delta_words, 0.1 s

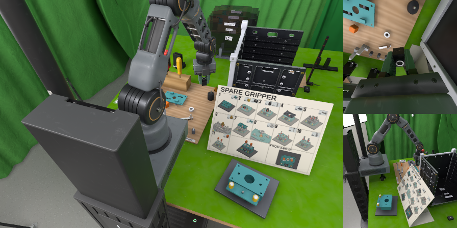R 108 646 858, 0 100 0, 100 0 8, 23. Base. Camera 851, -5 71 70, 100 7 0

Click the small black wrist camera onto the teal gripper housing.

R right 2 up 57 near 9 cw 2 close 23 B500500500
